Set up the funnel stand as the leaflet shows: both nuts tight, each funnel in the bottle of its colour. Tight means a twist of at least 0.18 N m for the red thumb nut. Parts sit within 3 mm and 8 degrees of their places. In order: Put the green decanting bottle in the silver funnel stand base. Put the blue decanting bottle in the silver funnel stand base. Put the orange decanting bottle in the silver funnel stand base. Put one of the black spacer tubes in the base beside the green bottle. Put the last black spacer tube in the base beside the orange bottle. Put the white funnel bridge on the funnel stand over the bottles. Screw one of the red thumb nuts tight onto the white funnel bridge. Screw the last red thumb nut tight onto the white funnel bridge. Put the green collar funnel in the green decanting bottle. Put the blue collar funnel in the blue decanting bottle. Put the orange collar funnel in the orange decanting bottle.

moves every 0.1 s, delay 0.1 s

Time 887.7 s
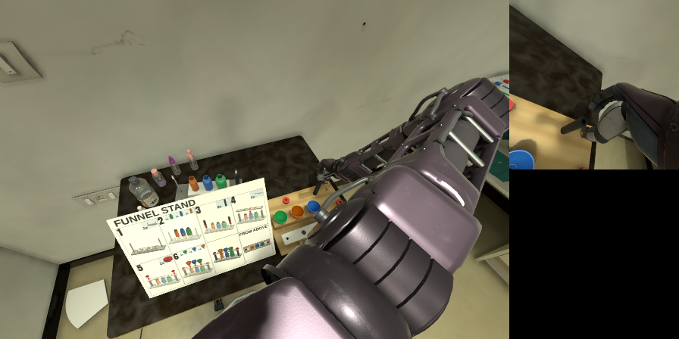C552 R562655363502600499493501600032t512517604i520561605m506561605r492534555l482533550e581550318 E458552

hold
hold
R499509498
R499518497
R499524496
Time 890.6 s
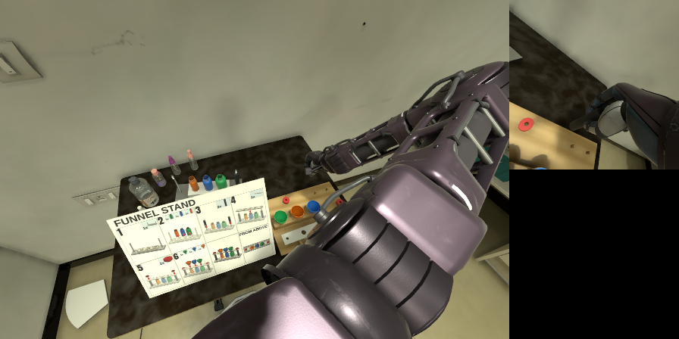C552 R543642363502600500480500598010t512527604i520549605m506550605r492535548l482534544e581543318 E458552

R442481502499491500500
R441483502499491500500
R440484502500490501500
R440485503501491501500
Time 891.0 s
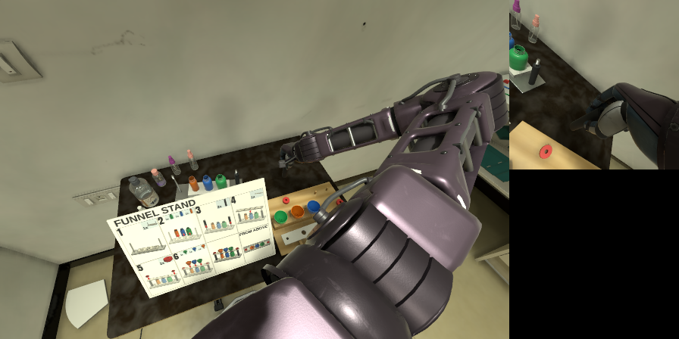C552 R520635363502600499468501595010t512528604i520549605m506550605r492536547l482535543e579553321 E458552

R441487502501491500500
R440489501500491500500e474546512
R439491500500490500500e466543514
R438492501500491500500e459539515
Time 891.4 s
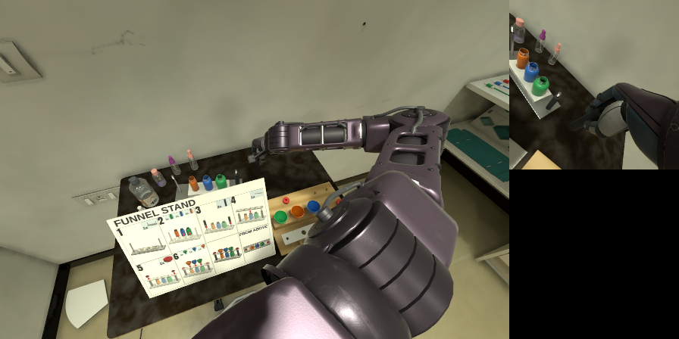C552 R500631364502600500458501591010t512528604i520549605m506550605r492536547l482535543e572567324 E458552

R437493500500491500500
R438493500501491501500
R439494499501491501500
R441496499501491500500
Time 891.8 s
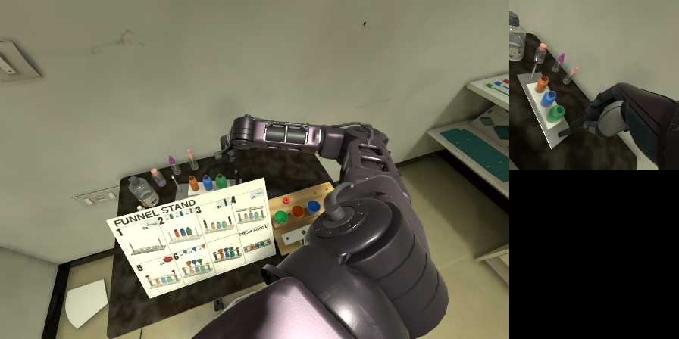C552 R475628365502600500447501585010t512528604i520549605m506550605r492536547l482535543e554582329 E458552

R440497497500491500500
R439498497500491500500
R440500497501491501500
R440501499501491501500
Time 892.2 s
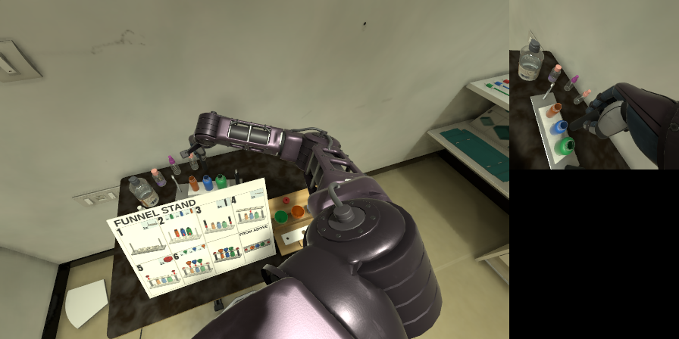C552 R449627364502600500435502576010t512528604i520549605m506550605r492536547l482535543e527589332 E458552

R444504499501492501500
R450507499501493501500
R462512499501494500500
R475517499501495500500
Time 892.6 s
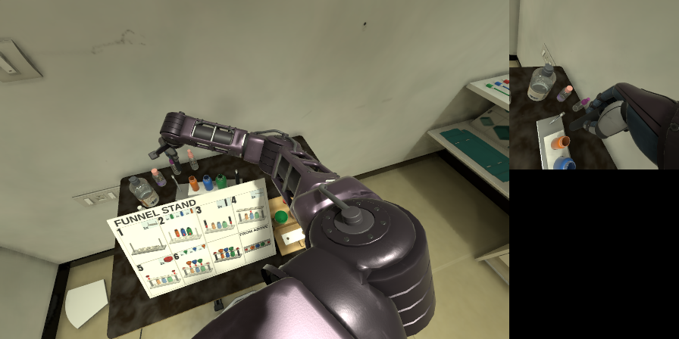C552 R427629364502600500427501568010t512528604i520549605m506550605r492536547l482535543e508589330 E458552

R487516499
R496510499500499501500t504520493
hold
hold
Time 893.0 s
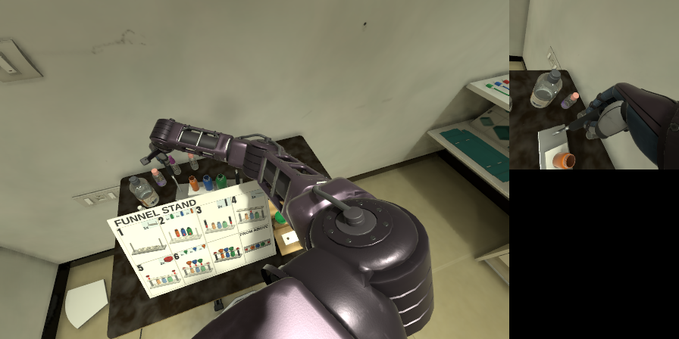C552 R422634364502600501425501566010t513527604i520549605m506550605r492536547l482535543e505590328 E458552

R500499499
hold
R499501498501500500500
R499503497501500501500
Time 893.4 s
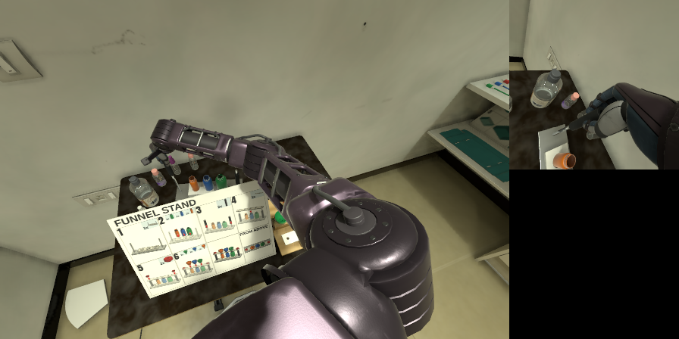C552 R422634364502600501425501566010t514527604i520550605m506550605r492536547l482535543e504590328 E458552

R499505497501500501500
R500505498
R500505498
R500505499
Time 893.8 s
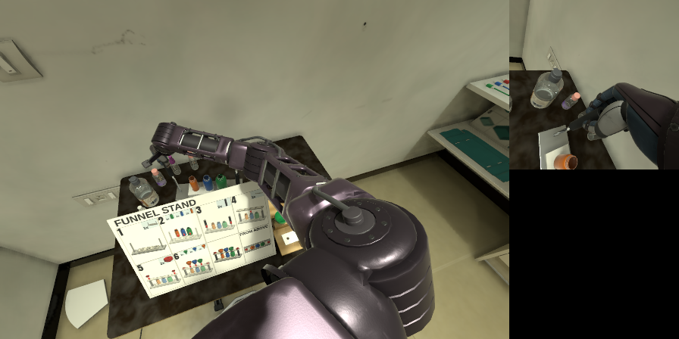C552 R422636364501600502425500566010t514527604i520550605m506550605r492536547l482535543e505591327 E458552

R500505499
R500505499t501520492
R500504498
R501504499
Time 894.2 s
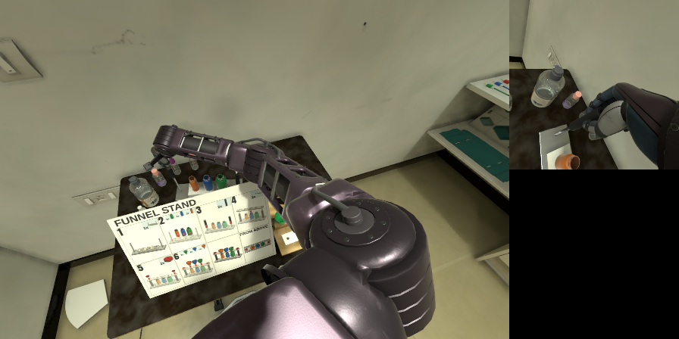C552 R422638364501600502425499566010t513527604i520550605m506550605r492536547l482535543e504592327 E458552

R501505499
R501505499
R500505498
R499504498
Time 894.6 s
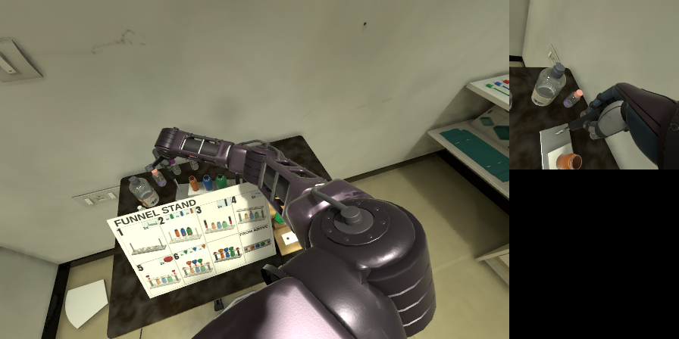C552 R422640364501600502425500566010t513527604i520550605m506550605r492536547l482535543e504592326 E458552

R499504498e499498501
hold
R500501499
hold
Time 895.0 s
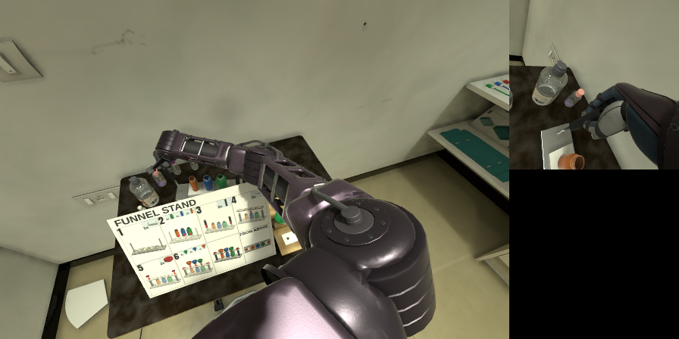C552 R422642363501600502425499566010t513527604i520550605m506550605r492536547l482535543e504592326 E458552

hold
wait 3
R501499498
hold
R501499498
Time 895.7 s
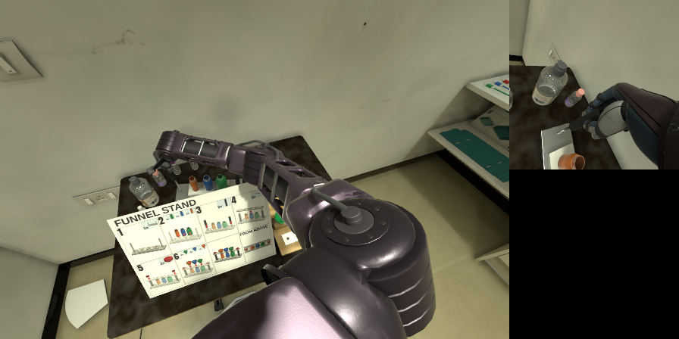C552 R422642363501600502425499566010t513527604i520550605m506550605r492536547l482535543e504592326 E458552

hold
hold
R501506499
R501514498
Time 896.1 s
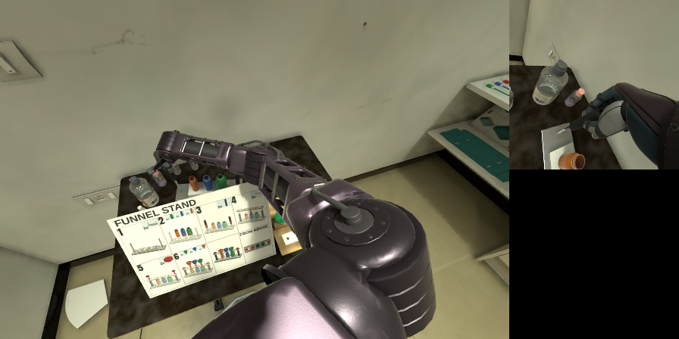C552 R422642363501600502425499566010t513527604i520549605m506550605r492536547l482535543e504593326 E458552

R501523498
R500527499
R500531499
R500531498
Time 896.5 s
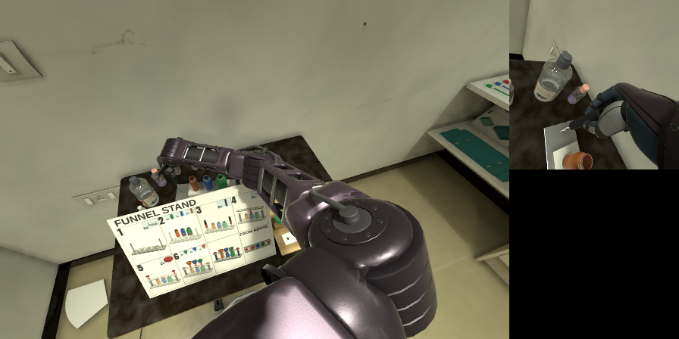C552 R422652363501600502425499566010t513527604i520550605m506550605r492536547l482535543e502596323 E458552

R499528498
R499524499
R500518499
R501512498
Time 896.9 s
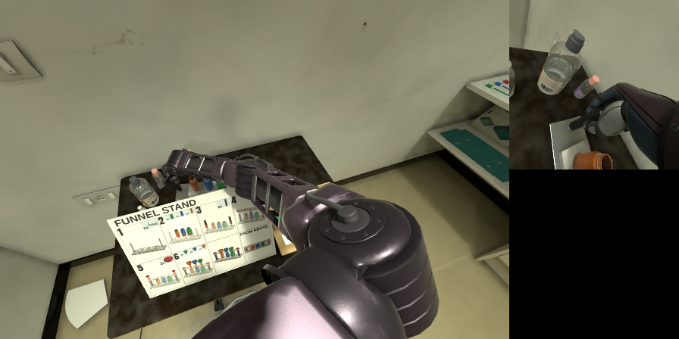C552 R422663363501600501425500566010t513527604i520550605m506550605r492536547l482535543e497598319 E458552

R501506499
R500502499
hold
hold
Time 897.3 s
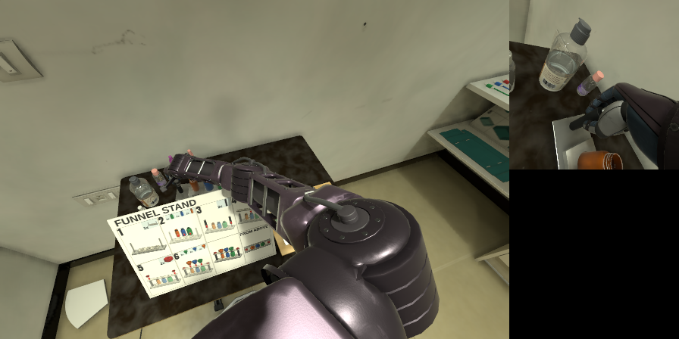C552 R422665363501600502425499566010t513528604i520550605m506550605r492536547l482535543e497598318 E458552

Rt501515495i498493498m499491496
Rt500505499i499497499m500497499
Rt500499500i500501500m500501500
Rt500497500i500503500m500503500
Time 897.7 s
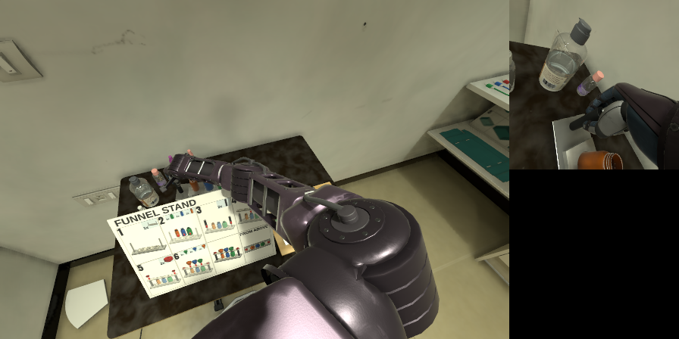C552 R422665363501600502425499566012t513526605i520551605m506551606r492536547l482535543e497598318 E458552

Rt500495500i500505500m500505500
Rt500491500i500510500m500511500r500500501l500500502
Rt500494500i500508500m500508500r500498505l500499503
Rr500499504l500498505
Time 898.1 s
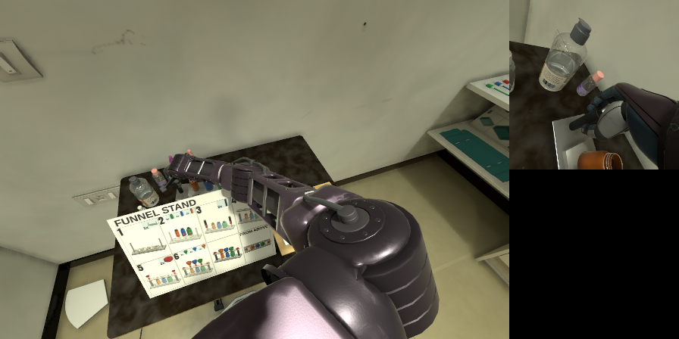C552 R422665363501600502425499566027t513519605i520558606m506559606r492535548l482535544e497598318 E458552

Ri500501500l500499503
Rr500500502l500500503
hold
Rr500500502
R500497499r500500502l501500501
R500490499
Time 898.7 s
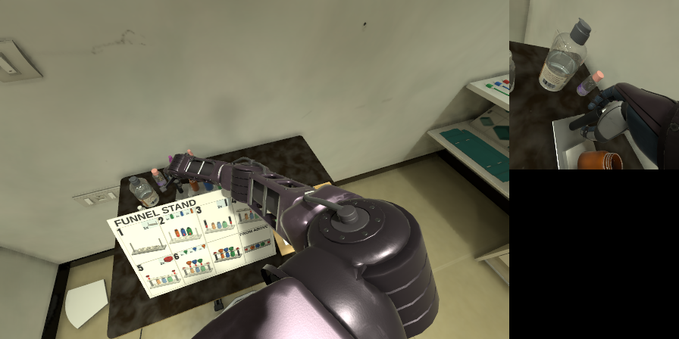C552 R422665363501600502425499566031t513518605i520561605m506561605r492534553l482533549e497598318 E458552

R500481499
R500470499r500500501
R500461499t500494500i500506500m499505500
R501452498m499506500
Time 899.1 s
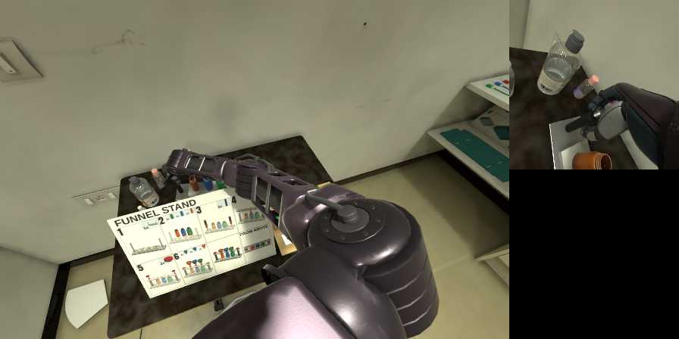C552 R422657363501600502425499566031t513518605i520561605m506561605r492534555l482533549e502596322 E458552

R501446498e513482518
R501443499
R500443499t500499500
R500446498
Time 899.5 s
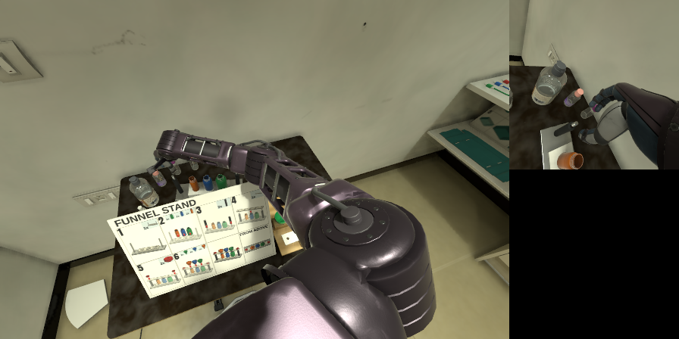C552 R422636363501600502425499566042t513512605i520567605m505567606r492534555l482533549e506589329 E458552

R499451498
R499460498
R499469499
R500483499
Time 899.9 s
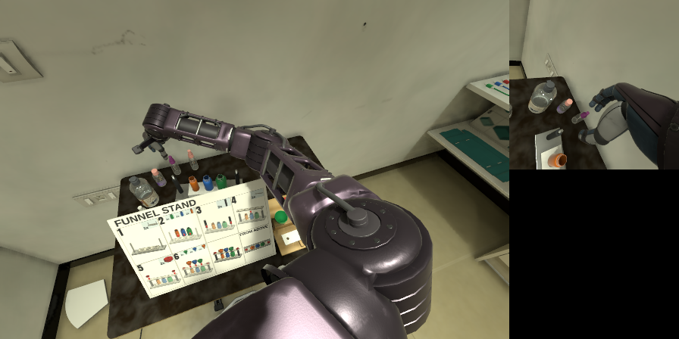C552 R422618363501600502425499566043t512512605i520567605m505567606r492534555l482533549e506583332 E458552

R500492499
hold
hold
hold
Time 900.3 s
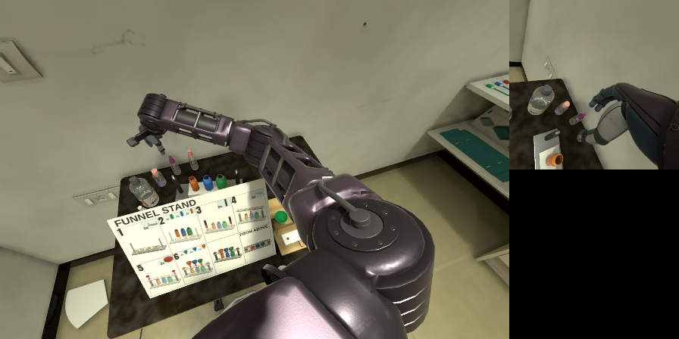C552 R422615363501600502425499566043t512512605i520567605m505567606r492534555l482533549e506583332 E458552

R501500500
R504503503502500500500
R511508509505499500500e512499504
R519514516508497499500e522500505
R528519523511496499500e530501506
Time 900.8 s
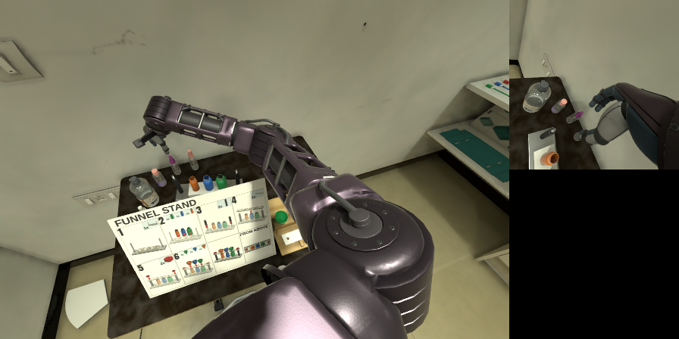C552 R425617366501600506424497565043t512512605i520567605m505567606r492534555l482533549e508583333 E458552

R538525527513494498500e539502505
R549528529516491498500e548499505
R559532526517488496500e556496502
R570535522516485494500e562492499
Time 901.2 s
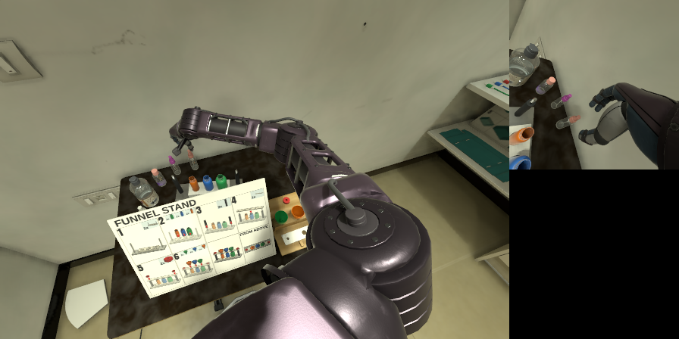C552 R445629380502596528416486553043t512512605i520567605m505567606r492534555l482533549e528582335 E458552

R579537514515482493500e566488495
R588537503513480492500e568482491
R595535491510478490500e567475486
R601530478505477490500e564469482
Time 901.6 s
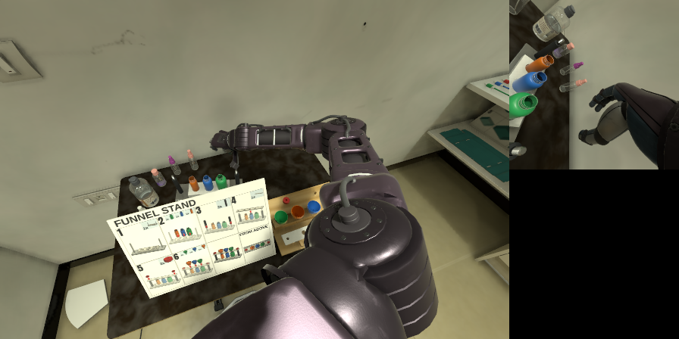C552 R478643383502589546404489527043t512512605i520567605m505567606r492534555l482533549e554576332 E458552

R605525466502476490500e562461477
R605517454498477491500
R602509443494478492500
R595500436492480493500
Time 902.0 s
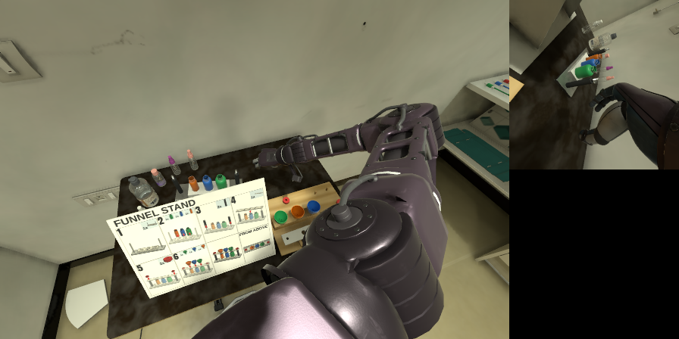C552 R519651367499589546400501495043t512512605i520567605m505567606r492534555l482533549e576560322 E458552

R587492432490482495500
R575485434489484497500
R562480440489487498500e516463476
R549478447489490499500e511468479
